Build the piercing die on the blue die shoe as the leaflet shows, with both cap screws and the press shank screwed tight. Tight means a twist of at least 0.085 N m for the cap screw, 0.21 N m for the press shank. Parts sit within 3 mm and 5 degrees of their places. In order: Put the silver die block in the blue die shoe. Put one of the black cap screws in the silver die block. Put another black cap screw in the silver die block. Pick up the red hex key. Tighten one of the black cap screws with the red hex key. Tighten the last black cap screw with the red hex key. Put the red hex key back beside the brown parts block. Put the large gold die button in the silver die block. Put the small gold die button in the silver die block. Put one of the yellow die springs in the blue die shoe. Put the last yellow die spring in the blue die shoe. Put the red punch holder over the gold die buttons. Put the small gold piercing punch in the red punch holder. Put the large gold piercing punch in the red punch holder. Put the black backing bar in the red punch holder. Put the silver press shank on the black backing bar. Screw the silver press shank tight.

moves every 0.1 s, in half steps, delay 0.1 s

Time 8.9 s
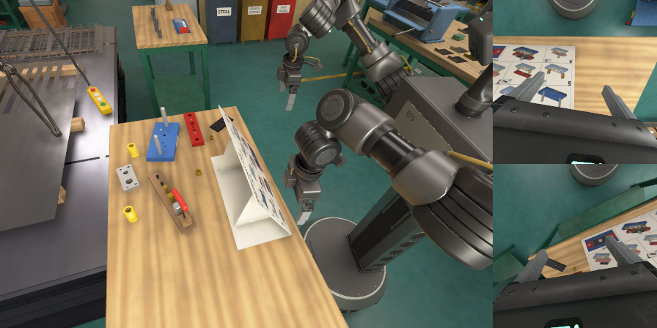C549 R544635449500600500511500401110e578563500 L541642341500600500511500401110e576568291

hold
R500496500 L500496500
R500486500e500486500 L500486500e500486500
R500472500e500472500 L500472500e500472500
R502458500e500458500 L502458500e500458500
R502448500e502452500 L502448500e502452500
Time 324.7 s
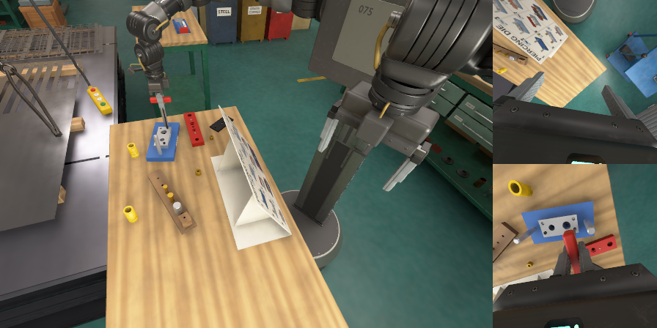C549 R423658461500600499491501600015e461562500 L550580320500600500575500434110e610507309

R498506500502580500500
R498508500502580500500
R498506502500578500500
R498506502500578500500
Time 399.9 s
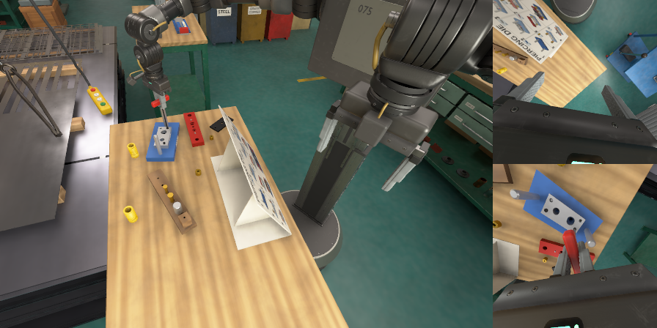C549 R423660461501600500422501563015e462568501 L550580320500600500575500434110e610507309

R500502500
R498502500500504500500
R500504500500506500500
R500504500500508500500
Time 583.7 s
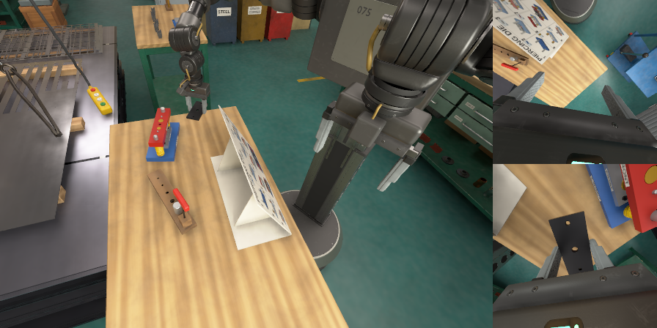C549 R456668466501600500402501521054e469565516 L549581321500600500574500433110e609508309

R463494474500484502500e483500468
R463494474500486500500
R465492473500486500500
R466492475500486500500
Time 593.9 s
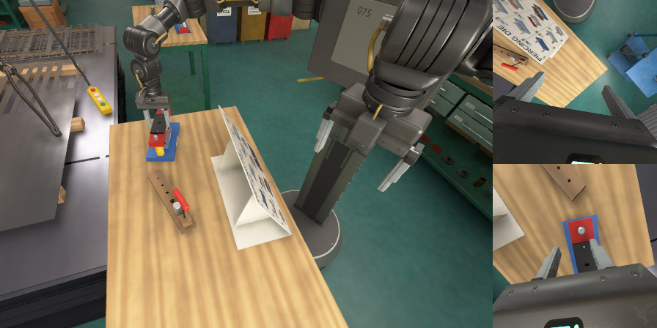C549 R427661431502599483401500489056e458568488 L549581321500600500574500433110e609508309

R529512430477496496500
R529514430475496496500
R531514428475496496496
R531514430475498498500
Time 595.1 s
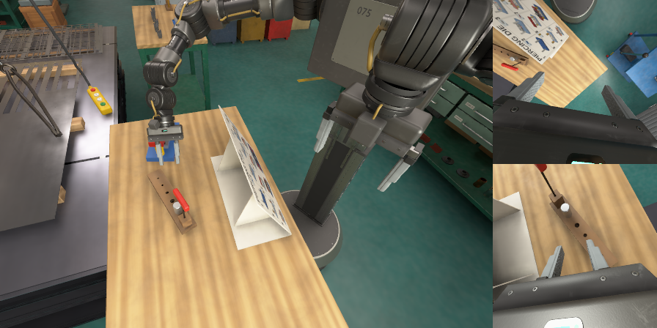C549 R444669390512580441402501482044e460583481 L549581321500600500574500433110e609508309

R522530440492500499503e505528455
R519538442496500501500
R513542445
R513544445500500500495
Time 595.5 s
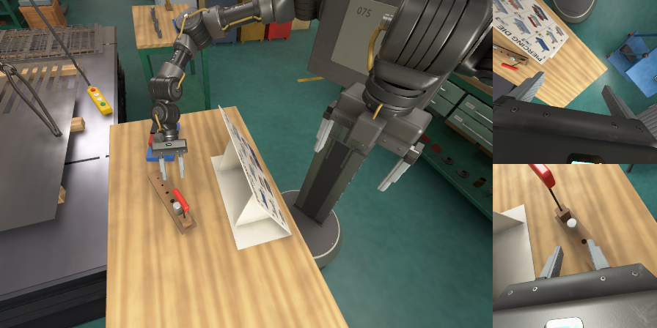C549 R449674378513575435402500480047e461589473 L549581321500600500574500433110e609508309

R513542445
R513534453
R508526464
R503512481
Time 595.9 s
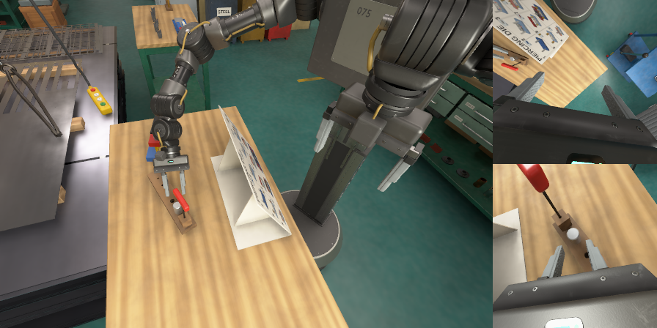C549 R451682368514574435402501480042e464595461 L549581321500600500574500433110e609508309

hold
hold
hold
R500500500
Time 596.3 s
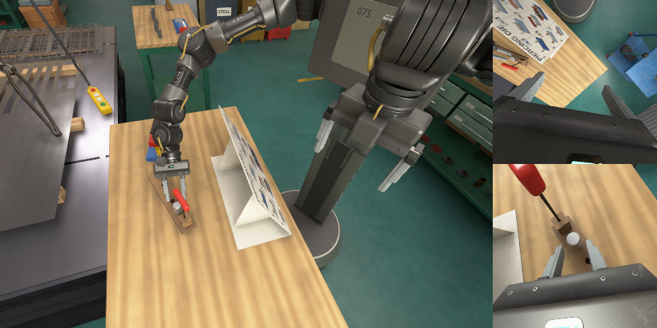C549 R452684365513575435402500480042e465597459 L549581321500600500574500433110e609508309

hold
hold
hold
hold
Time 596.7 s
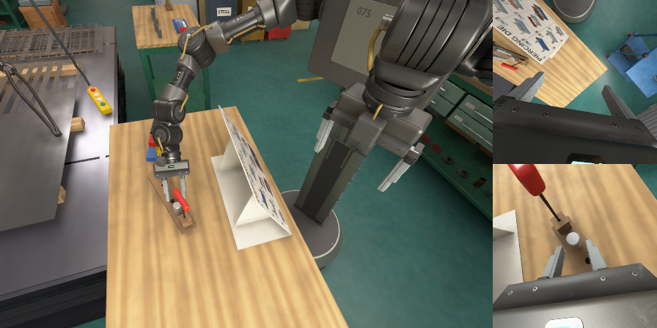C549 R452684365513575435402500480042e465597459 L549581321500600500574500433110e609508309

hold
R502502500
R501504496
R503506493
R503508491
R505510491
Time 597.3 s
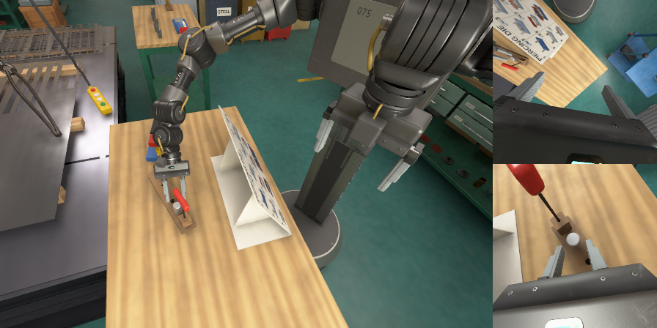C549 R452685365513575435402500480042e465597458 L549581321500600500574500433110e609508309

R503510491
R503508491
R505508491
R505508491
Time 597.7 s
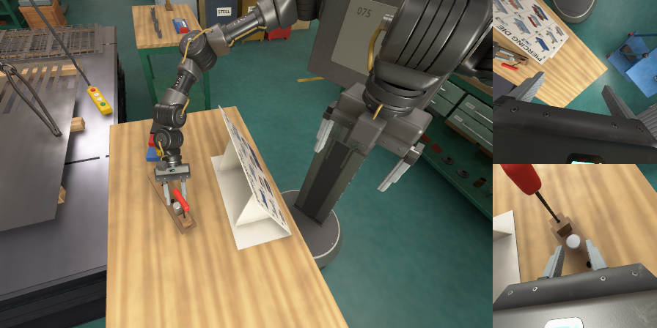C549 R452686363513575435402500480042e466598456 L549581321500600500574500433110e609508309

R503510491
R503510491
R505510491
R503508491
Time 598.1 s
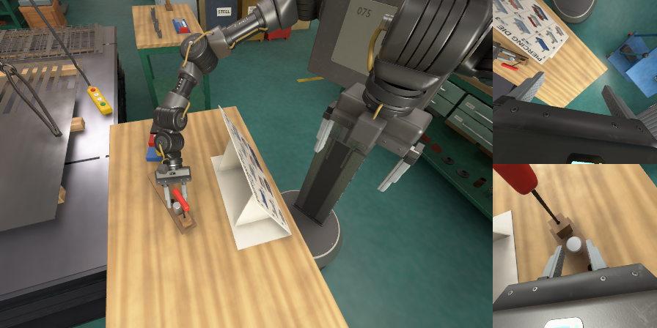C549 R453688361513575435402500480042e467600453 L549581321500600500574500433110e609508309

R501508492
R501508492
R503510491
R503508491
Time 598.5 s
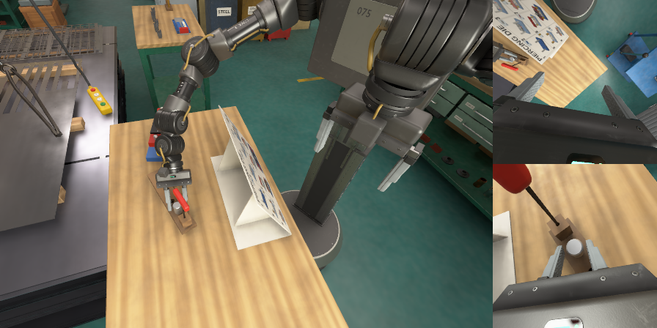C549 R453690360513575435402500480042e468601451 L549581321500600500574500433110e609508309

hold
hold
hold
R500500502500500500460
R500500500500500500460
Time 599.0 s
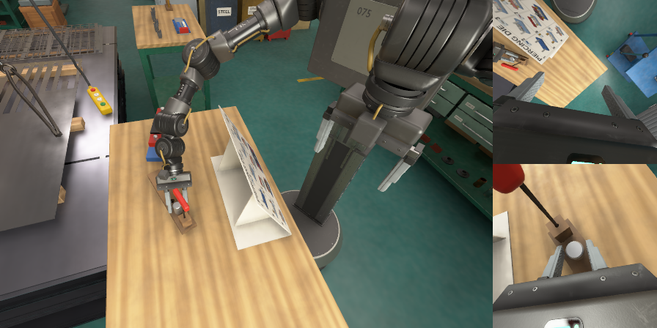C549 R454691358513575435402500480042e469602450 L549581321500600500574500433110e609508309

R502500500500500500460
R502500500500500500469
hold
hold
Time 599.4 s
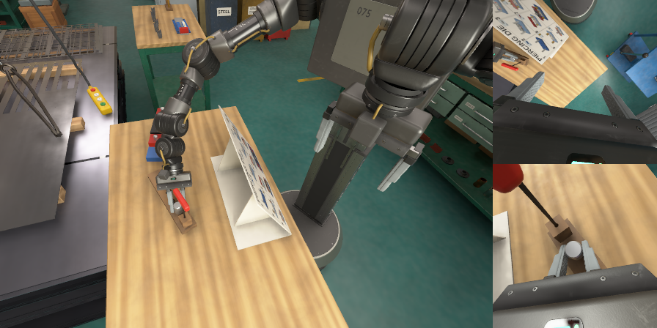C549 R454691359513575435402500480027e469602450 L549581321500600500574500433110e609508309

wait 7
R500498500
hold
R500494500
R500492500
R500488500
R500486500
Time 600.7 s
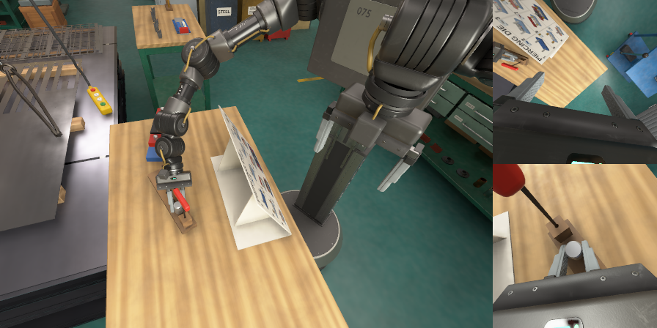C549 R454691359513575435402501480027e468601450 L549581321500600500574500433110e609508309

R500484500
R502484500
R500484500
R500484498
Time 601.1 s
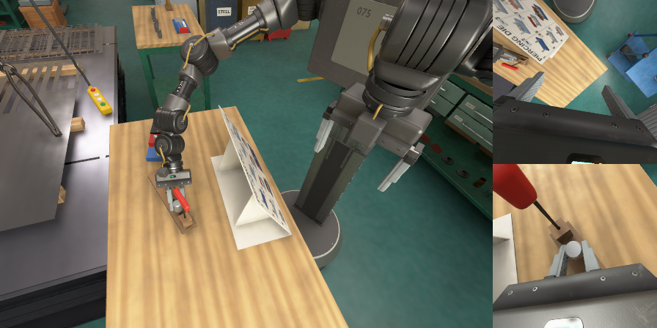C549 R454688359513575435402500480027e467600451 L549581321500600500574500433110e609508309

R500486498
R500486500
R500486502
R500486500
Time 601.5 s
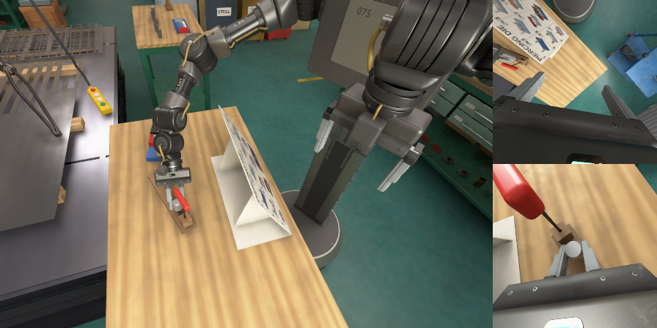C549 R454685358513575435402500481027e467599452 L549581321500600500574500433110e609508309

R502488500
hold
hold
hold
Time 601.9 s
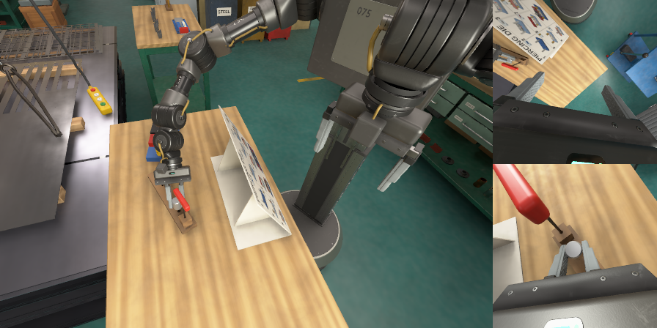C549 R454684358513575435402500480027e466597453 L549581321500600500574500433110e609508309

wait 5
R495492509
R491484522
R483472535498500500500
R479466546
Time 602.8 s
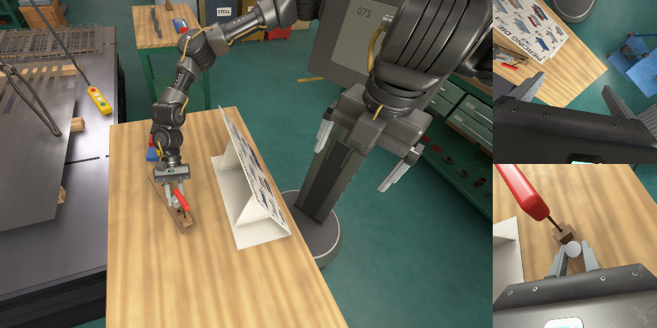C549 R453682361513575435402500480027e465597454 L549581321500600501574500433110e609508309

R478462550
R478464552
R480468554
R481470556
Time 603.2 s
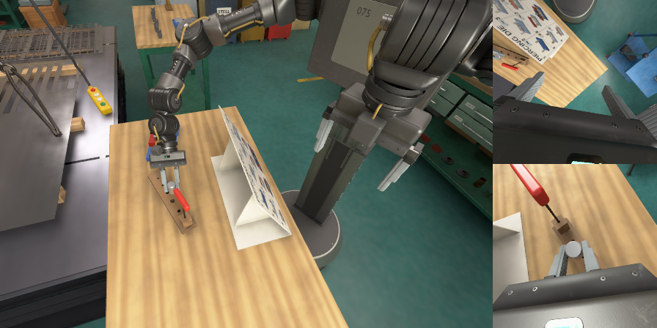C549 R448676370513574434402500480027e462592464 L549581321500600500574500433110e609508309

R479472556
R479472556
R479472558
R481472558
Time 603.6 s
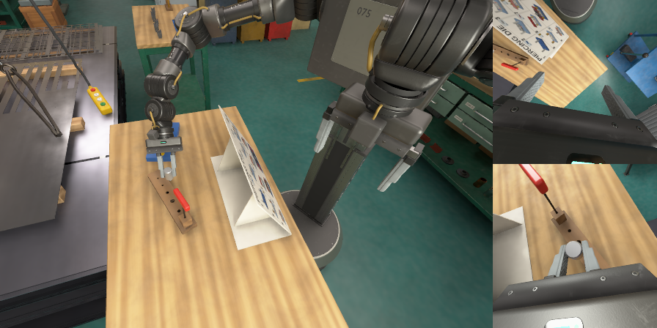C549 R444670381513574434402500480027e460587474 L549581321500600500574500433110e609508309

R479474556
R480474554
R480472554
R481470556
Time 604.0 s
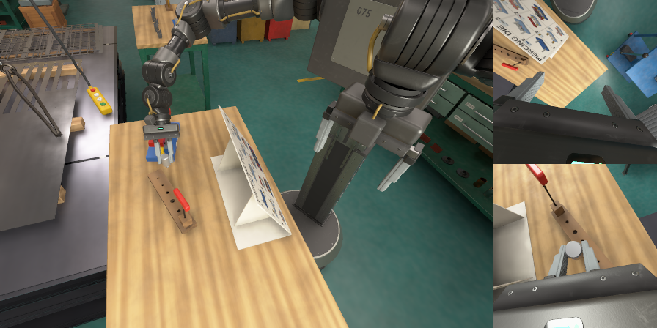C549 R440665392513574434402500480027e460583484 L549581321500600500574500433110e609508309

R483472556
R481474558
R481482558
R481490560
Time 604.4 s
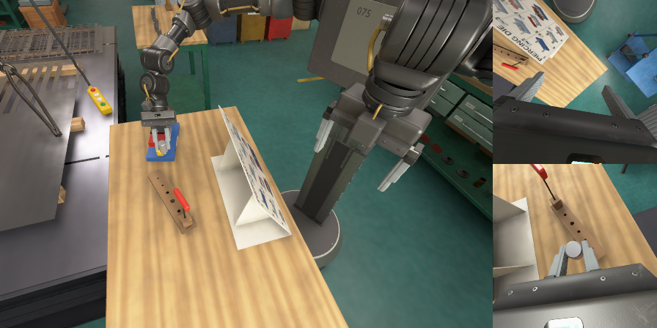C549 R436660403513574434402500480027e461578492 L549581321500600500574500433110e609508309

R482498562
R482500562
R482500562
R482498564
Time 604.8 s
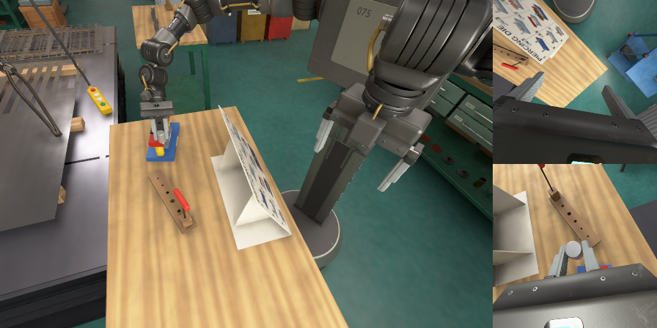C549 R433660414513574434402500480027e462575499 L549581321500600500574500433110e609508309

R484498563
R484496565
R484498563
R482500564
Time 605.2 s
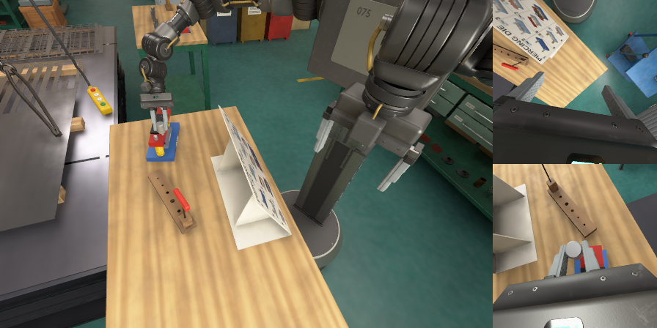C549 R429660427513574434402500480027e464573505 L549581321500600500574500433110e609508309

R480502560
R474504561
R471506557
R472506553
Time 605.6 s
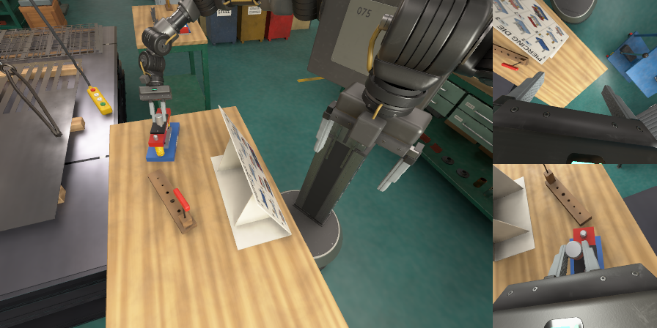C549 R425660439513574434402500480027e466572509 L549581321500600500574500433110e609508309

R477506544
R483504533
R493502517
hold
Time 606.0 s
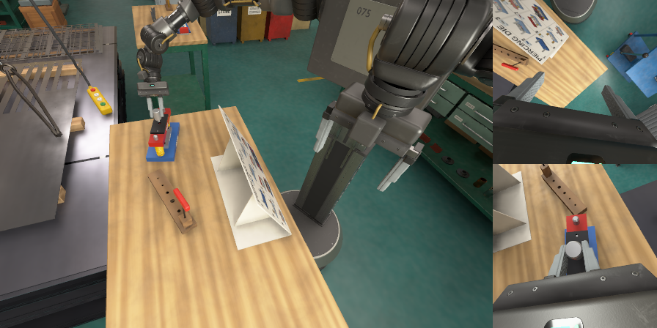C549 R421662447513574434402500480027e466573509 L549581321500600500574500433110e609508309

hold
hold
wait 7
R502500500
R502502500
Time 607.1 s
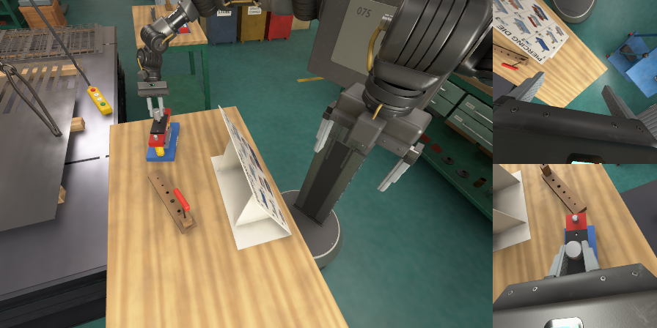C549 R421662447513574434402500480027e466573509 L549581321500600500574500433110e609508309

R502504498
R502504498
R502504500
R502504500
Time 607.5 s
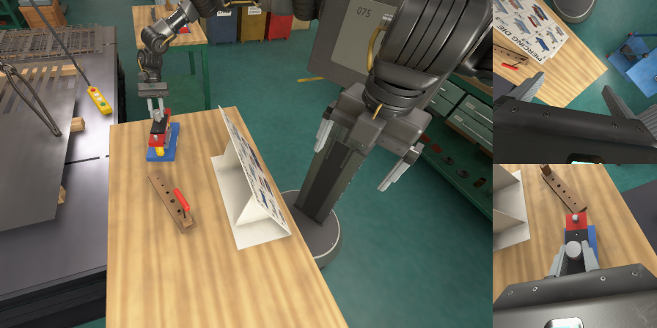C549 R421663447513574434402500480027e466573508 L549581321500600500574500433110e609508309

R502502500
R502502500
R500502502
R500502502
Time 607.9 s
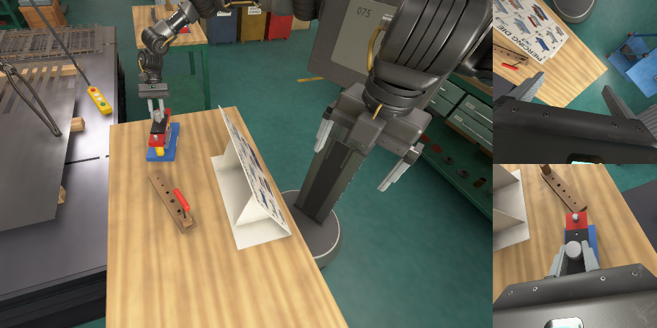C549 R421664446513574434402500480027e466574508 L549581321500600500574500433110e609508309

R502502500
hold
R502502500
hold
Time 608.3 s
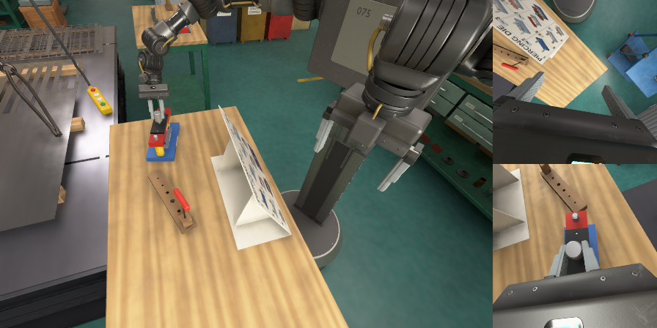C549 R421664446513574434402500480027e466574508 L549581321500600500574500433110e609508309

R502502502
R500502500
R500502500
R500502500
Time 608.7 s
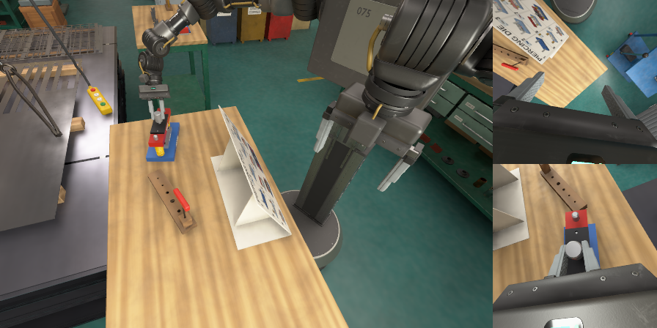C549 R421665447513574434402500480027e466574508 L549581321500600500574500433110e609508309

hold
R502502500
hold
hold
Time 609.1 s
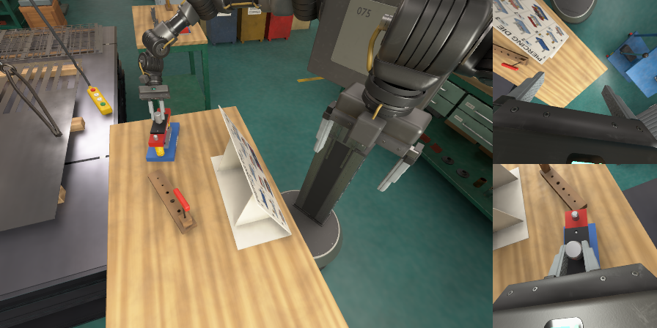C549 R421666447513574434402500480027e466575508 L549581321500600500574500433110e609508309

R502500500
R502502500
R502502500
R502502500
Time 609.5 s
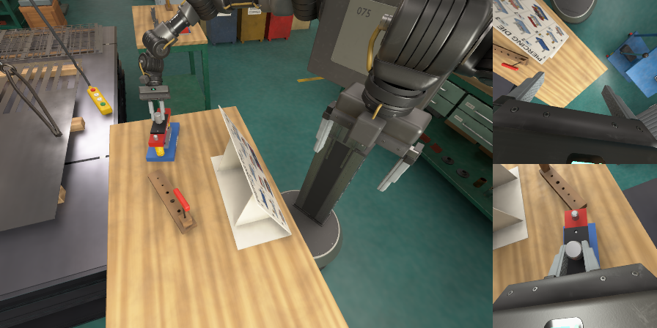C549 R421666447513574434402500480027e466575508 L549581321500600500574500433110e609508309

R502504500
hold
R500498500
hold
hold
